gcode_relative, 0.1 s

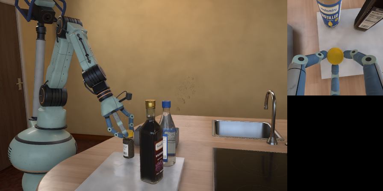R 144 -533 1033, 31 -39 -87, -95 -21 -24, 35, tips 0 -28 147, 25 15 146, -16 9 145. Camera -232 -1350 1320, 48 86 -16, 87 -49 -2

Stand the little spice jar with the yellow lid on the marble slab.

G91 G1 X0.1 Y-0.1 Z-2.2 A0.0 B0.0 C0.0 S19.9
